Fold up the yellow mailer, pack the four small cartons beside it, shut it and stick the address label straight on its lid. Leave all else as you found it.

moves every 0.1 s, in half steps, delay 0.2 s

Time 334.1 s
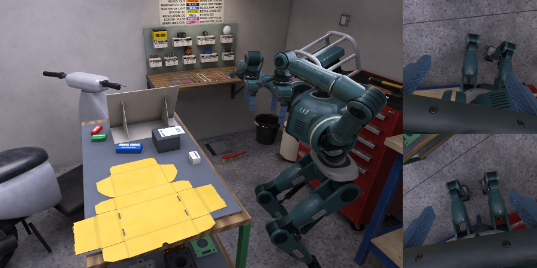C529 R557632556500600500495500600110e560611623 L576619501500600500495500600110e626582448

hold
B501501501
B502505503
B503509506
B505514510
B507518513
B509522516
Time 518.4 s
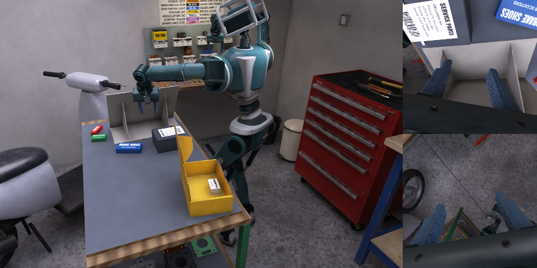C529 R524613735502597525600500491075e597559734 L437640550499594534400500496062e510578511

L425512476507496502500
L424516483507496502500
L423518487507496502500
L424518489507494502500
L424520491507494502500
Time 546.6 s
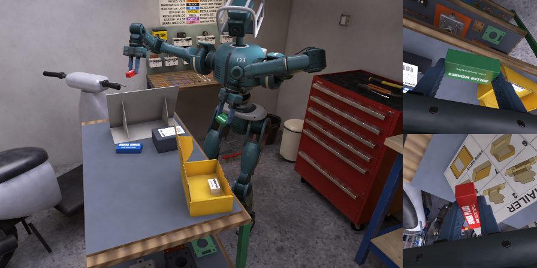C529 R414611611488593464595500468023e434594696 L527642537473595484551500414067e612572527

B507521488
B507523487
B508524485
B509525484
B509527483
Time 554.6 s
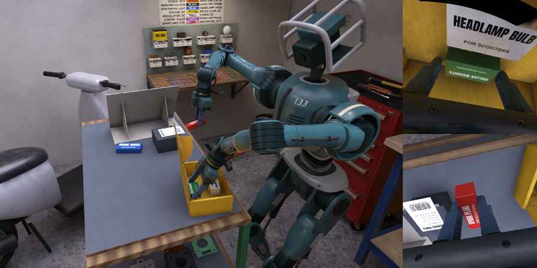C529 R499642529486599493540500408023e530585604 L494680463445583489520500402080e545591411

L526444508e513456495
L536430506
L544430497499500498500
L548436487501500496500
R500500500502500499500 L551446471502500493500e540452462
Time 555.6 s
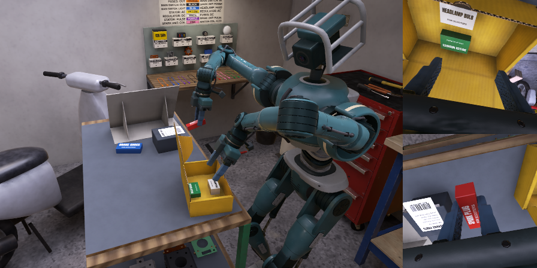C529 R499642529486599494540500408023e529585603 L514653454452587492522503402080e563571393

R500500500 L500500500
hold
R501500497 L501498496502498499500
R504506492500502500500 L504494482512494491500
R509512484500504500500 L507490466522488486500
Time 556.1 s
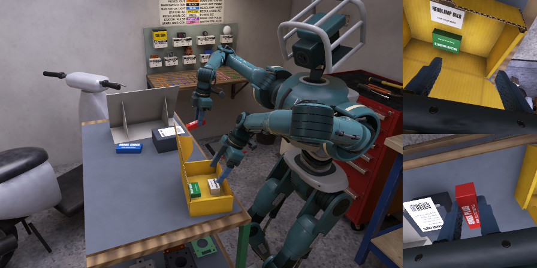C529 R499642529486599494540500408023e529585603 L515652451454589493523504403080e564571391

R513518472500506500500 L510490456527484482500
R516522467500506500500 L510490456527484482496e553518447
R517524464499508498500 L508492459527486482500
R518524462499508498500 L509492461527486482496
R517520460499508498500e472478457 L507492461527484482500
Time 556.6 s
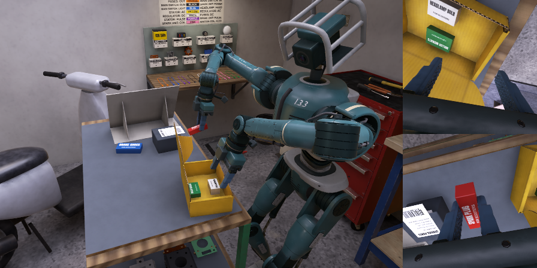C529 R502647522486599495535500406023e523582597 L517649442467594509536521409076e578576377

R515516460500508500500 L505492462527484482496
R515514460500508500500 L506492464527484482500
R515510458500508500500 L507494466525486482496
R511506455500506500500 L507494468525486482500
R513506455498504501500 L506496468527484482496
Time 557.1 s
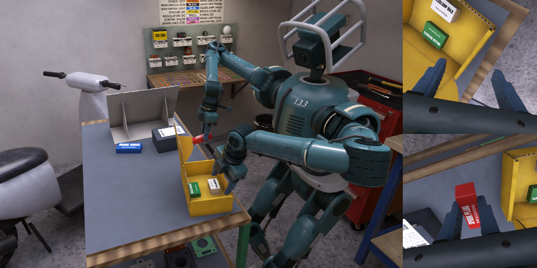C529 R507652511486599496528500404023e516577584 L519647431481594530554535423065e589584368

R513504455498504501500 L506496470527484482500
R511502455499504503500 L505494473527486482496
R511500454e487482445 L503496473527486482500
R509502454499504503500 L501498474527486482496
R507502455 L497498474527486482500
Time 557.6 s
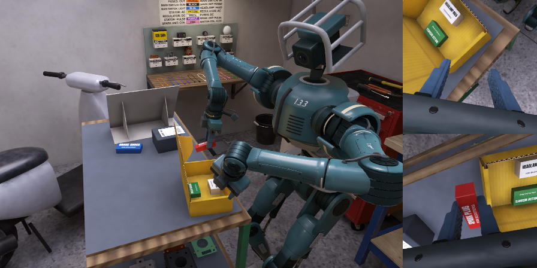C529 R510653498485599496523500403023e510574569 L521646423491585552570542443056e595591365

R507502455499504503500 L490498474527486480496
R503508456498504505500 L486498473527486480500
R500514458497502510500 L482496473527486480496
R493524462498500511500 L478496474525486482500e479512506
R487532469497500514500 L476496475525486482496
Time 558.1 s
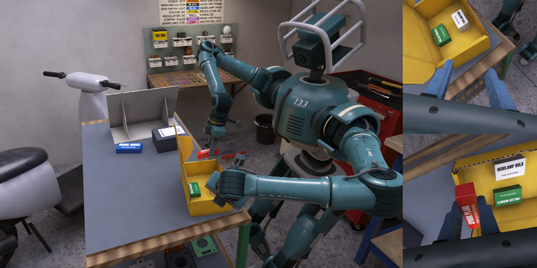C529 R512655486481598496520500402023e507572555 L518645415497570572584540464045e593597364

R484536478497500514500 L473496478527486480500
R484540485497498514500 L472496480527486480496
R481542490e493516475 L471496485527486482500
R483542493 L472496487527486482500
R486532497 L471496491527486482500
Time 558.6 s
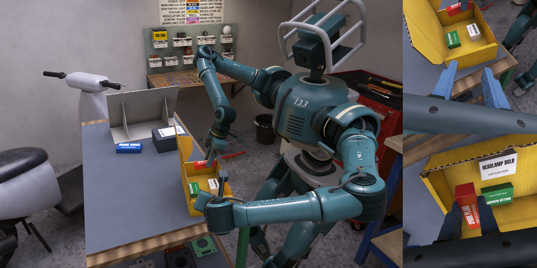C529 R508665479469595493521500402023e505576545 L511644409498550587594530486036e585602367

R491522499 L471496498527486482500
R496510499 L473496501527486480500
L474498503527486480503
L472498506527486482500
L472498510527486482496
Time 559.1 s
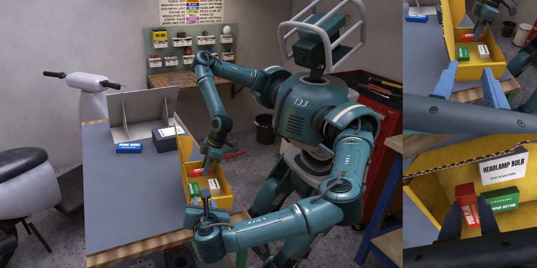C529 R505671478469595493521500402023e504580544 L503642407492526596599513504036e578610371

L472500512527486482500
L473500514525486482500
L477500513520488484500
L484500510513492489500
L493500505507496495500
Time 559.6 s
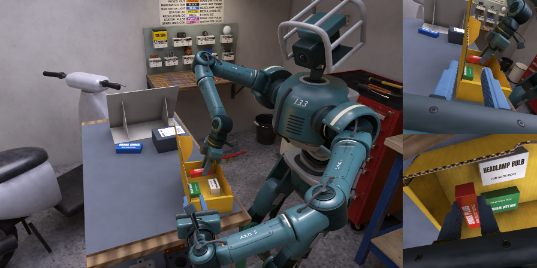C529 R505671478469595493521500402023e504580544 L496642410482504598598492518035e575617374

L498498501504500499503
L500500500500500500500
hold
hold
L500500500500500500503
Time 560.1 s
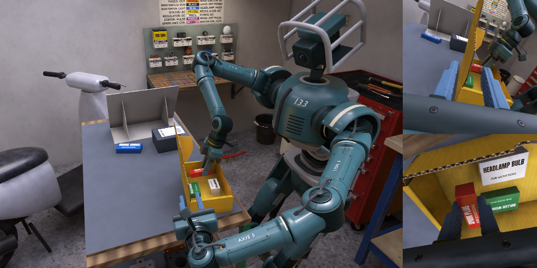C529 R505671478469595493521500402023e504580544 L494642411480500598597488520035e575618374

L500500500500500500497
hold
hold
hold
R498506501
R496514499
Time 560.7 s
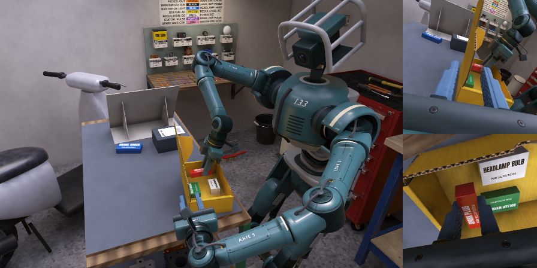C529 R505671478469595493521500402023e504580544 L494642411480500598597488520034e575618374

R495522498
R492526496501500502500
R493528498
R493526498
R495522498
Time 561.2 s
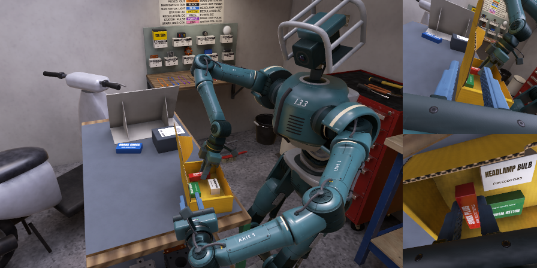C529 R503677478469595494520500402023e502584542 L494642411480500598597488520034e575618374

R495514498498500501514
R498506501500500500511
hold
R500500500
hold
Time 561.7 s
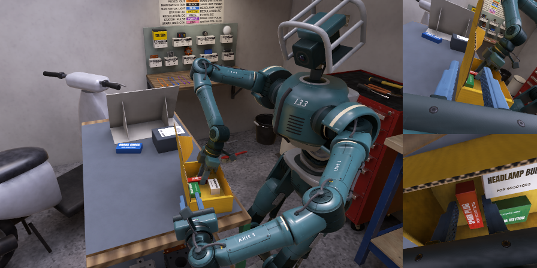C529 R502680478469595493521500402037e502586541 L494642411480500598597488520034e575618374

hold
hold
hold
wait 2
R505480502
R511460502e509468507
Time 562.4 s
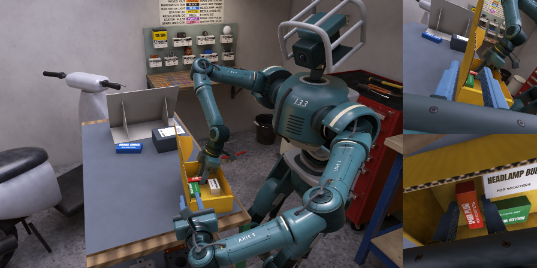C529 R502680478469595494521500402034e502586541 L494642411480500598597488520034e575618374

R520440503
R527428505
R529426515501502496500
R526432525502502489500
R522444543503500480500e514472563
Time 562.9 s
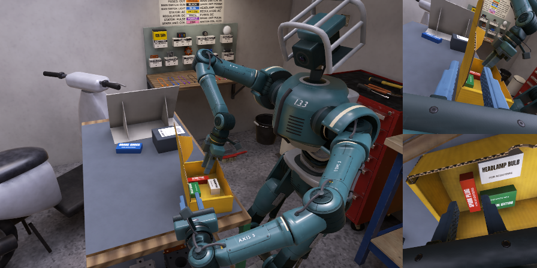C529 R508664480470595494520500402034e505576546 L495642411480500598597488520034e575618374

R515458560506500475500
R505476573505500483500
R493492579502500493500
R485496582502500495500
R477498578
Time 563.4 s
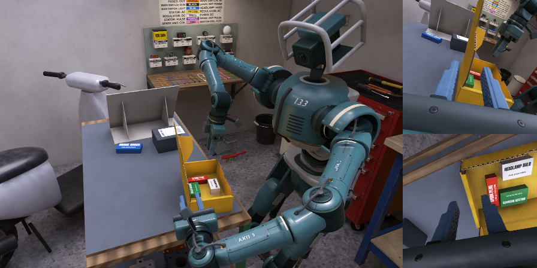C529 R511654497484599496520500402034e510573568 L494642411480500598597488520034e574618375

R466498572501504497500
R453498564500506500540e532518565
R437498548501506502540
R425496534501506502539e511522526
R420496525501506502500e501528515
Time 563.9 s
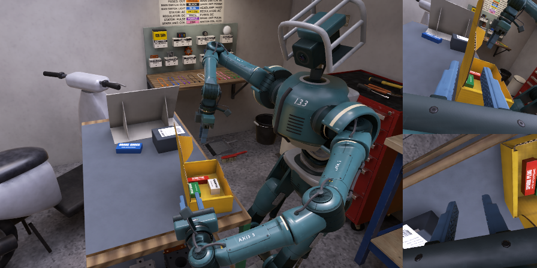C529 R500653515485599497517499401046e518579588 L495642411480500598597488520034e575618375

R416496522501504502500
R416498522501504504500
R420500520499506504500
R420500520499506504500
R421500522499504504500
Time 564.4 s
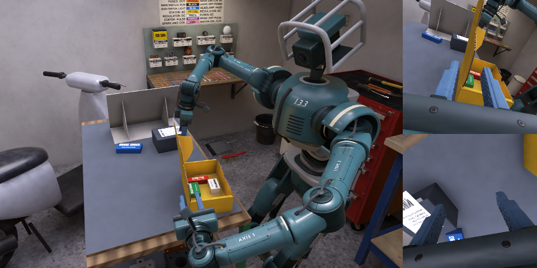C529 R477653521484599498512500401076e517584589 L494642411480500598597488520034e575618374

R422502524500504506500
R422506524500504506500
R419512523500504506500
R421516522499504509500e484506478
R423520523499504509500
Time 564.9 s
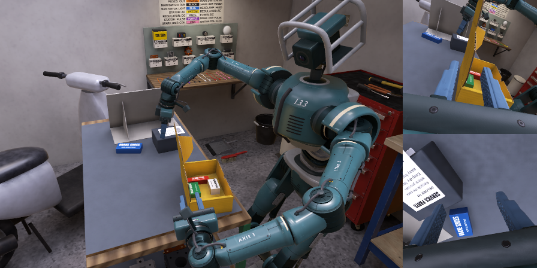C529 R455654528479598499508500400076e513586586 L494642411480500598597488520034e575618374

R425524523500504506500
R423526522500504506500
R422526520499504509500
R424528519499504509500
R428530518500504506500
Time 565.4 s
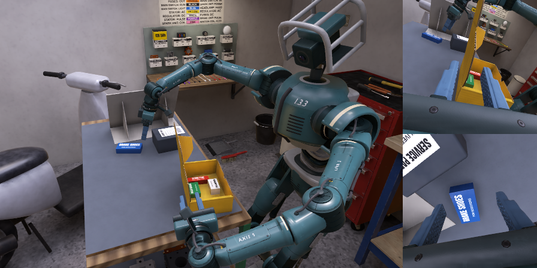C529 R434661534473596499504500400076e508591577 L494642411480500598597488520034e575618374

R441524513499502504500
R460518508499502504500
R480508503
hold
hold
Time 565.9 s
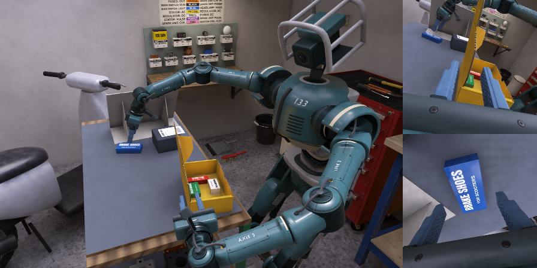C529 R420666537470595499502500400076e503597568 L494642411480500598597488520034e575618374

hold
R498512501
R494524500
R491534499
R490540502
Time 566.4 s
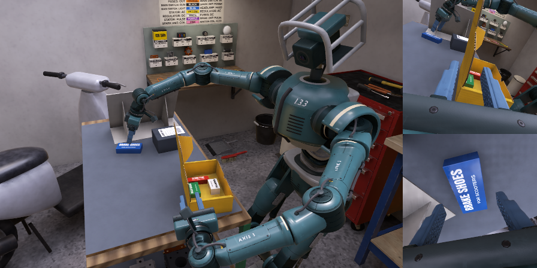C529 R420669537470595499502500400076e503599567 L495642411480500598597488520034e575618374

R490544502
R489542500
R491534499500498500500
R494522500
R496510501
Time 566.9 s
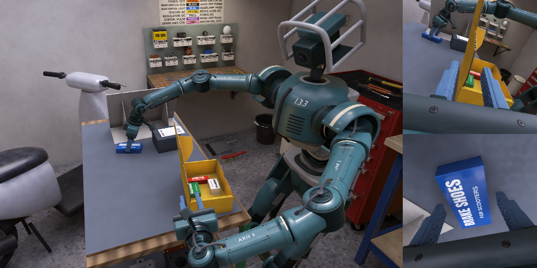C529 R417680537470595499502500400076e502606562 L494642411480500598597488520034e575618374

R498504501
hold
R500500500501500502496
hold
R501500502500500500496
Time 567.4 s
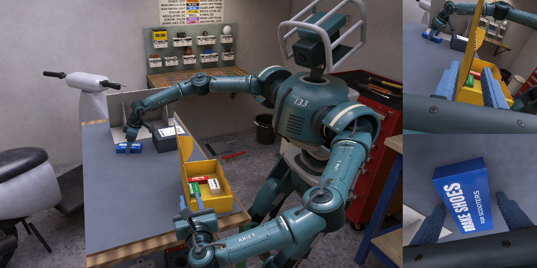C529 R416681538469595499503500400073e501608561 L494642411480500598597488520034e575618374

R500500500500500500496
R500500500500500500496
R500500500500500500496
R500500500500500500496
R500500500500500500496
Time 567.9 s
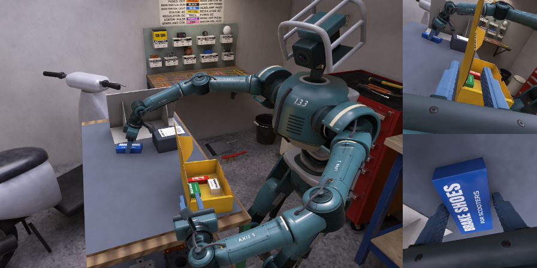C529 R416681538469595499503500400064e501607561 L494642411480500598597488520034e575618374

R500500500500500500496
R500500500500500500496
R500500500500500500496
R500500500500500500496
hold
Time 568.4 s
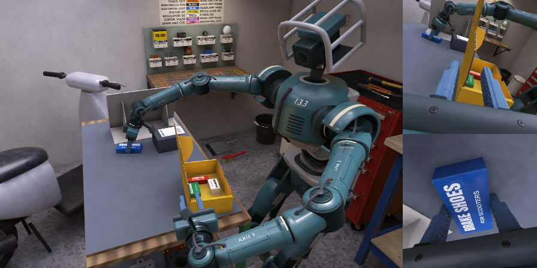C529 R416681538469595499503500400055e501607561 L494642411480500598597488520034e575618374

R500500500500500500496
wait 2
R503480501
R506458500
R513438500
R522426501
R534426494e517444541
R546434486499498498500
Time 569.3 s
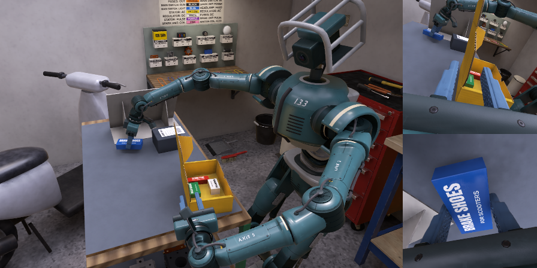C529 R418672538469595499503500400055e503599568 L494642411480500598597488520034e575618374

R557444475
R563452469500498500500
R568462465500498500500
R570470464499498498500
R573480467499496496500
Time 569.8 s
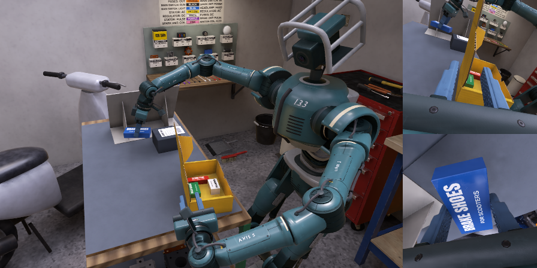C529 R433656532469595499504500400055e509588578 L494642411480500598597488520034e575618374

R578486474501496496500
R580490480501496496500e517484524
R581492481500496494500
R581492483500496494500
R582494485500496494500
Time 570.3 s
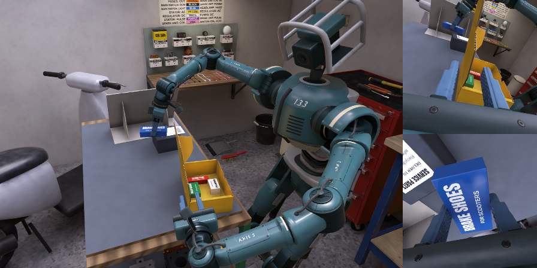C529 R454651525471596498508500400055e514583586 L494642411480500598597488520034e575618374

R584494485502496493500
R584496485502496493500
R583498483500494494500e512490510
R581498483500494494500
R584500485500496494500
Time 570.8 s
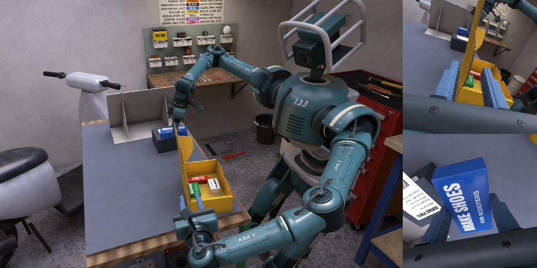C529 R477650521477597497511500401055e518582591 L494642411480500598597488520034e575618374

R584500486501496496500
R583500487502494495500
R580502486502494493500
R575502473500494494500e490482478
R568502458500494494500
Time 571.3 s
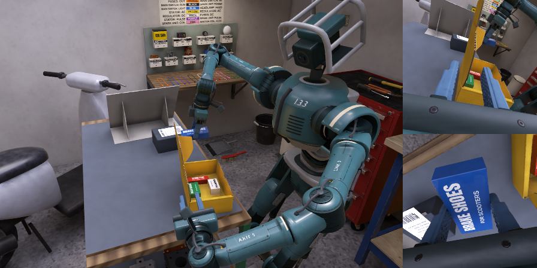C529 R500650517481598497516500401055e519581591 L494642411480500598597488520034e575618374

R549502442501496497500
R531504427
R520502420499500503500e468474407
R518502419
R512500417499500503500
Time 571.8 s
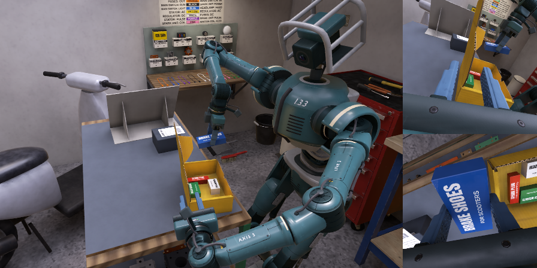C529 R514651502484599497520501402055e511574572 L494642411480500598597488520034e575618374

R509502418499500503500
R506504417497500503500e489490410
R504504418498498505500
R502504418498498507500
R500506417498500507500
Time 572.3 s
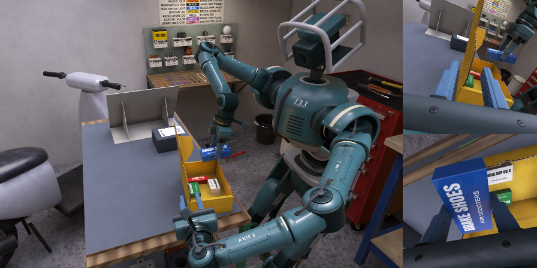C529 R516652479481598496519500402055e507571546 L494642411480500598597488520034e574617375

R496508418498500507500
R490510421496500508500
R478520427496500508500
R469534437496500508500
R468554458498500507500
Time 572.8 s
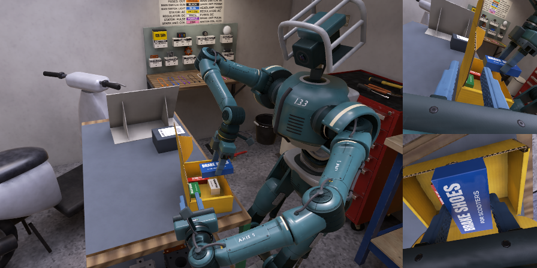C529 R515655457474597495520500402055e508575524 L494642411480500598597488520034e575618374

R475564479
R485556495499500503500e500526483
R494540502
R499520503
hold
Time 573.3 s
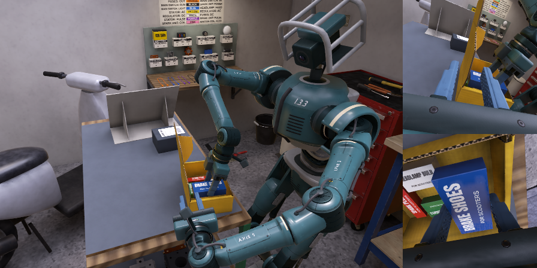C529 R509669449470595494519500402055e508583516 L494643411480500598597488520034e575618374

hold
R500498500
R500500500
R500504500
R500512500
R497520499
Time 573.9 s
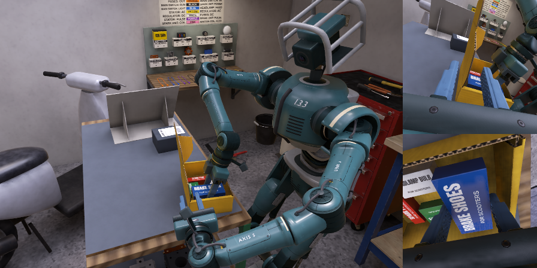C529 R509672449470595494519500402055e508584516 L494642411480500598597488520034e575618374

R497524499
R498526501
R498526501
R497522499
R499514498500500500514
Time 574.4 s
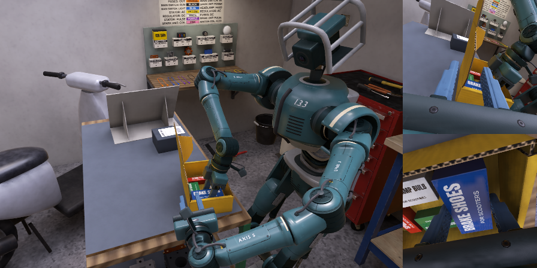C529 R508678449470595494519500402055e508588515 L494642411480500598597488520034e575618374

R500508500500500500507
hold
hold
hold
hold
R503478501
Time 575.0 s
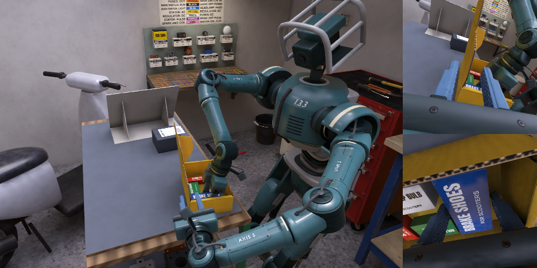C529 R508681448470595494519500402062e508590514 L494642411480500598597488520034e575618374

R503456501
R507436502
R512424504501500496500
R517420513502500489500
R519422523503498484500
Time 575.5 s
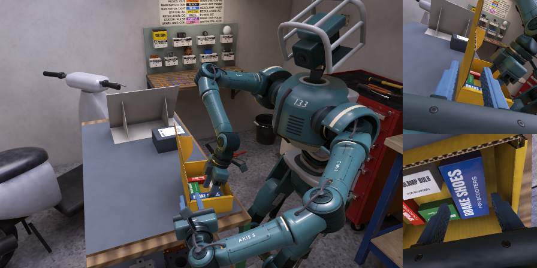C529 R510667449471596494519500402062e508582518 L494642411480500598597488520034e575618374

R510424528498494488500e498460552
R498424530494490494500
R492428537490488497500
R488434543487488500496
R484436549485486501500
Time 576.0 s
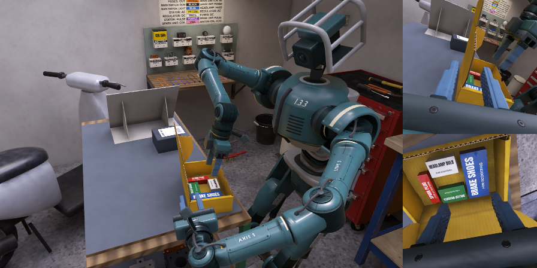C529 R511646457480597489526494404062e507572534 L495642411480500598597488520034e575618374

R482440551485484501496
R480452550483482506500
R477462547478480510496
R476468545477478513500
R473472544477478513496
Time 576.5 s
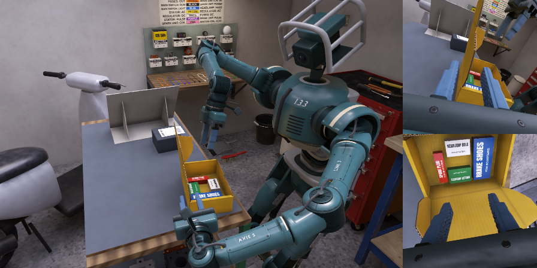C529 R506631470479593469542480411050e509572562 L494642411480500598597488520034e575618374

R473476544475480513500
R473478542475480513496e534538594
R471482538475478513500
R472484534476478515496
R473490531476478515500
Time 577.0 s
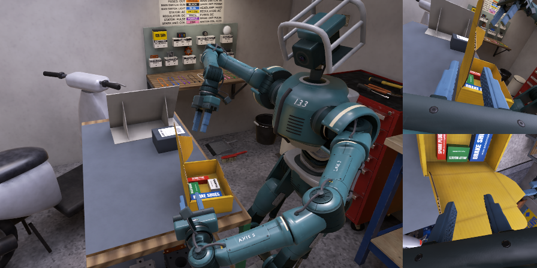C529 R498625482477579444562468429042e516582588 L495642411480500598597488520034e575618374

R474492529475478513496
R475494526475480513500
R477498525476480515500
R478500523476478515500
R478500523475478513500
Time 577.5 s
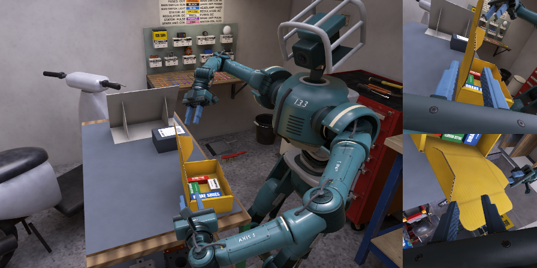C529 R492623490481560423579463451034e527595603 L494642411480500598597488520034e575618374

R478500521475478513500
R479500518474478516500
R479502514474478516500
R479504507476478515500
R479502501476478515500
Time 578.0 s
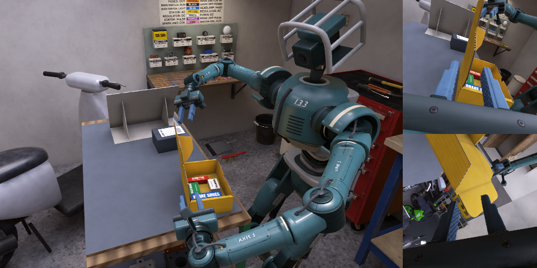C529 R486623495492538408591466478034e532603608 L494642411480500598597488520034e575618374

R480502497476478515500
R480502492474478516500
R479504489474480516500
R479506484474480516500
R481506482476480515500e462526460
